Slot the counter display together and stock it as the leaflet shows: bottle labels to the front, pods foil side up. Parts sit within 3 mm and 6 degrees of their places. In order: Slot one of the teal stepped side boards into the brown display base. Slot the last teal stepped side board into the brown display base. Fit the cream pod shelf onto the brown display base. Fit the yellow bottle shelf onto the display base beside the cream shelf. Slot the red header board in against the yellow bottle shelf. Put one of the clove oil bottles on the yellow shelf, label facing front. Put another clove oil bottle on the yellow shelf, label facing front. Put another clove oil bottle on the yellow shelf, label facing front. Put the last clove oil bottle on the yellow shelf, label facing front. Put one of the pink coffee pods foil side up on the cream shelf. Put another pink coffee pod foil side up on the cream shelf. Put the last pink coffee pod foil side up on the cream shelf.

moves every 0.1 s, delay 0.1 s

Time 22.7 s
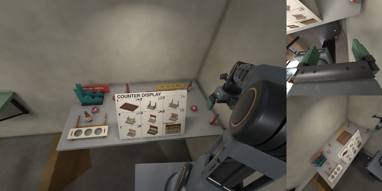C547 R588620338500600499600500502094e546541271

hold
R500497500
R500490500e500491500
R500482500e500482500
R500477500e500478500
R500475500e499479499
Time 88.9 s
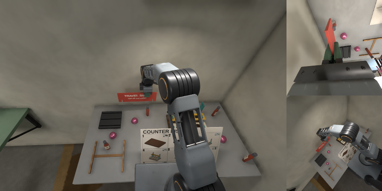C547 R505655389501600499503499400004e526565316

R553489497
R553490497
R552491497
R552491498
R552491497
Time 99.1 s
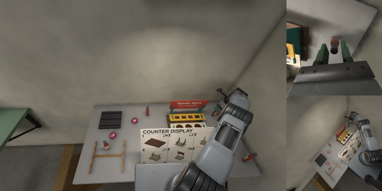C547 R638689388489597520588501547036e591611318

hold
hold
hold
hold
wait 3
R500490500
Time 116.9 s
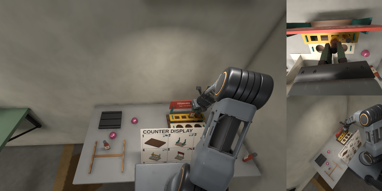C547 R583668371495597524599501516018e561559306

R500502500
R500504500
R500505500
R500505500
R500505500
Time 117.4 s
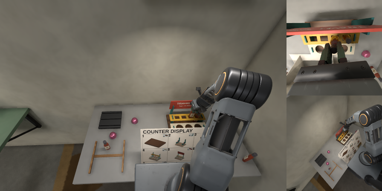C547 R583670371495597524599501516018e561560307

R500505500
R500506500
R500506500
R500505500
R500505500
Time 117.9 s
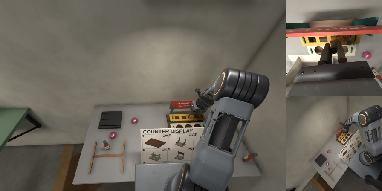C547 R583673371495597524599501516018e562561309

R500505500
R500505500
R500505500
R500506500
R500506500
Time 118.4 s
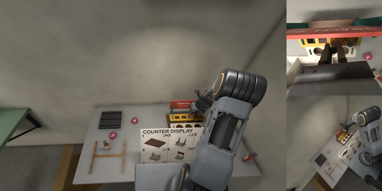C547 R583676371495597524599501516018e563563310

R500505499
R500505499
R500505500
R500505500
R500505500
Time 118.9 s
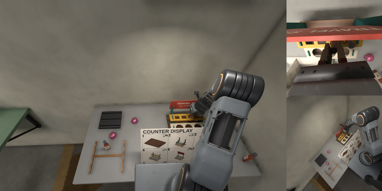C547 R583679371495597524599501516018e564564311

R500506500
R500506500
R500505500
R500505500
R500505500
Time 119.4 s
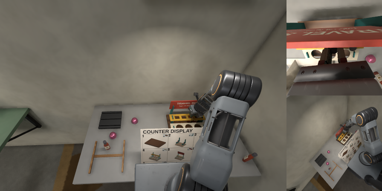C547 R583682371495597524599501516018e564566313

R500505500
R500505500
hold
hold
R500500500
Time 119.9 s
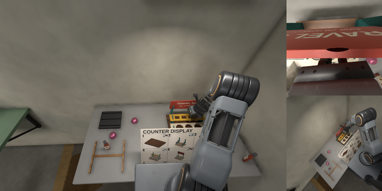C547 R583684371495597524599501516018e565568314

hold
hold
hold
hold
hold
R500500500500500500515
R500500500500500500514
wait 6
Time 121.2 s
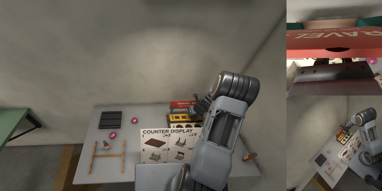C547 R583685371495597524599501516032e565568314

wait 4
R500490500
R500477500
R501464499500501501500
R504457497500503501500
R510453492499508501500
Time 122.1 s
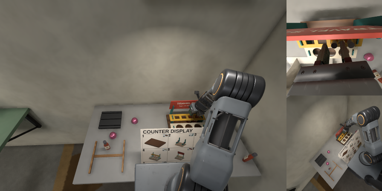C547 R583676370495597524599502516032e563562310

R517455485498515501500
R526465477497523502500
R533476472496529502504
R537487468496532502500
R539496466496533501500
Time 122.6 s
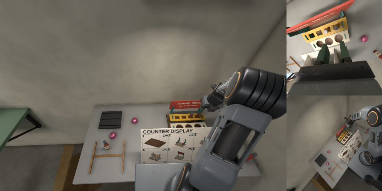C547 R592656362499598522599504488032e561552295

R539501466496534501500
R539503466497535501500
R539503466497535500500
R539503466498534499500
R540503466498535499500
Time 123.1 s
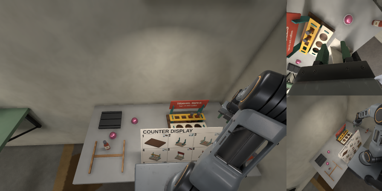C547 R615654342509599512568503427036e566551289

R539503465498535499500
R539503465499534498500
R539503466499534497500
R539505466499535497500
R538509466499535496500
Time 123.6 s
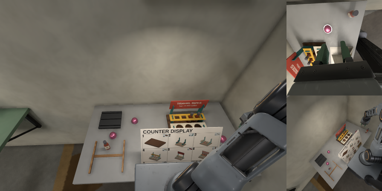C547 R636655324517599501511499401036e574553285

R536517467499533496500
R532526471499529496500
R524537479500522497500
R515543487500513498500
R507539494500506498500
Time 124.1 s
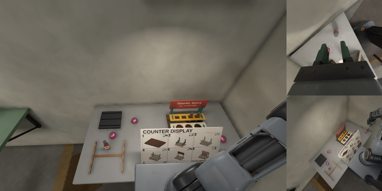C547 R653666308520597489456499410036e587561284

R502531499
R499517501
R499506500
hold
R500501500
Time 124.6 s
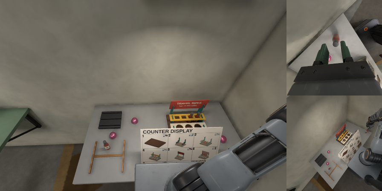C547 R655679306521597488451500413036e593569286

hold
hold
hold
R499510500500501501500
R498521499
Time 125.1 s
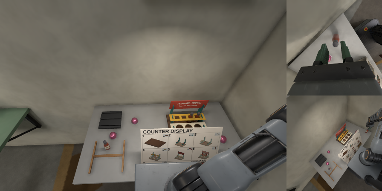C547 R655679306521597488451500413036e594569286

R499524499499501500500
R500520499
R500511500500500500500
hold
R499500500
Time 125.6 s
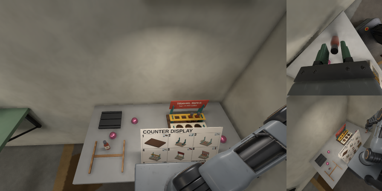C547 R655689306520597487450499413036e598575288

R499500500500500500464
hold
hold
hold
hold
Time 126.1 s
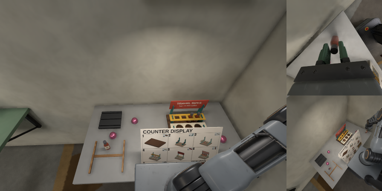C547 R655689306520597487450499413022e598575289

hold
hold
hold
R500489500
R500476501500499500500
R497463503500497500500
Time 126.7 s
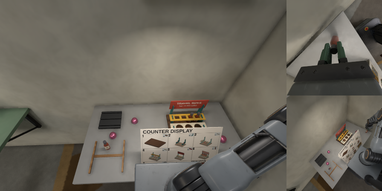C547 R655686306520597487451499413019e597574288

R492455506499494500500
R486452511499489501500
R479455516499483503500
R473460522499477504500
R467466526500473504500
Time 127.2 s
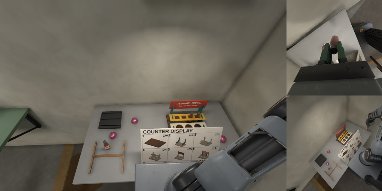C547 R649665310521597490466498406019e584559285

R463473529500470504500
R460477531500467504500
R459483532501465504500
R458487533501464504500
R458490533501465503500
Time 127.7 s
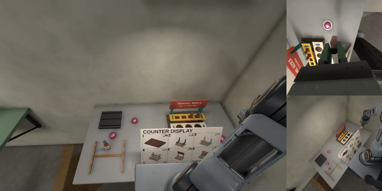C547 R627649328516599502529498404019e569549283

R456492534501464502500
R456495534502464501500
R457496533502464501500
R457497534502464501500
R456499534503464501500
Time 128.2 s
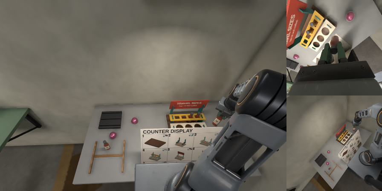C547 R603646346508599513582501443019e559547285

R456502533503464501500
R456505533504464500500
R456509533504465500500
R458515532504466499500
R466526526504472499500
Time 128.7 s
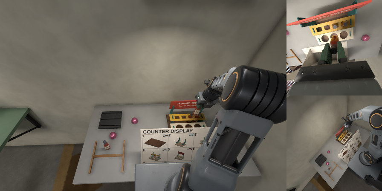C547 R580648363497598520600502506019e554548291

R474536519503479499500
R486536511502489500500
R496530504501496500500
R500517500
R500506499
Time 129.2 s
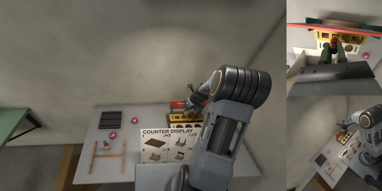C547 R571663370492597522595501531019e555555303

hold
hold
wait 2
R501500499
R501502499499499499500
R500504499
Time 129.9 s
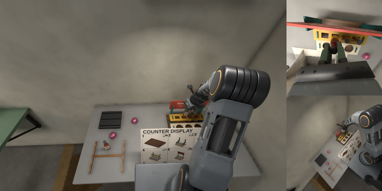C547 R571665370492597522595501532019e555556304

R500506500
R500506500
R500505500
R500504500
hold
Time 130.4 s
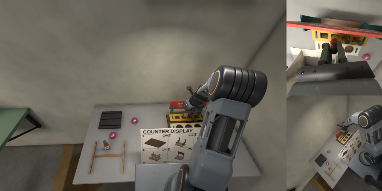C547 R571668370492597521595500532019e556557306

R500501500
R500501500
R500502500
R500502500
R500504500
R500500500
hold
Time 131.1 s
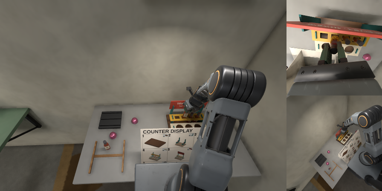C547 R571669370492597522595500532019e556557307

hold
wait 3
R500499500
R500497500
hold
hold
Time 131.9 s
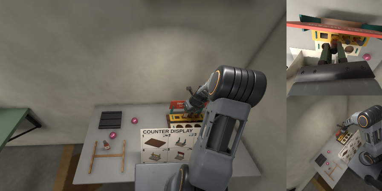C547 R571668370492597521595500532019e556557306

hold
R500500500500501501500
R499501501501502501500
R499502501501501501500
hold
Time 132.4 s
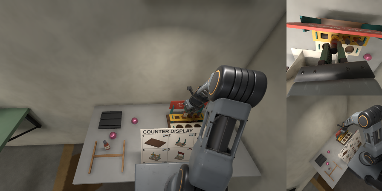C547 R571668370492597522595501531019e556557306

R500501500
R500501500
R500502500
R500502500
R500503500
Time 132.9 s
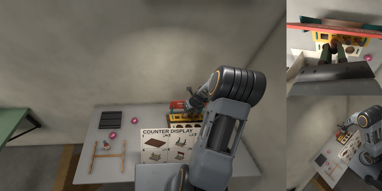C547 R571669370491597522595501531019e556557306

R500504500
R500505500
R500506500
R500506500
R500505500
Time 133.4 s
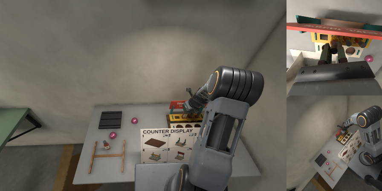C547 R571672370491597522595502531019e557559308

R500505500
R500505500
R500505500
R500505500
R500506500
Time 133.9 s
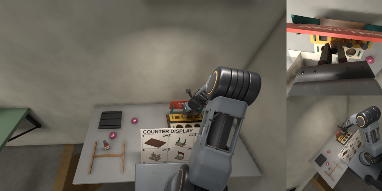C547 R571675370491597522595501531019e557560309

R500506500
R500505499
R500505499
R500505500
R500505500
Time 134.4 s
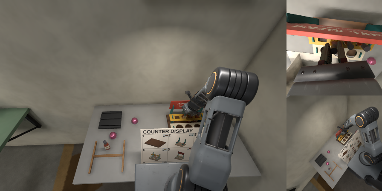C547 R571678370491597523595501531019e558562311

R500505500
R500506500
R500506500
R500505500
R500505500
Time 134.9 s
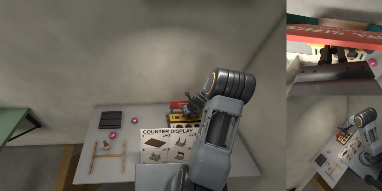C547 R571681370491597523595502531019e558564313

R500505500
R500505500
R500505500
R500506500
R500505500
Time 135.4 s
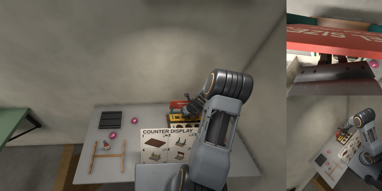C547 R571684370491597523595502531019e559565314

R500504500
hold
R500500500
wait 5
R500499500
R501499500
hold
R501500500500500500514
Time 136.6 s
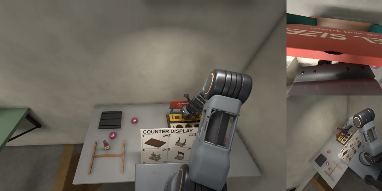C547 R571685370491597523595502531019e559566315

R500501500500500500513
hold
hold
hold
hold
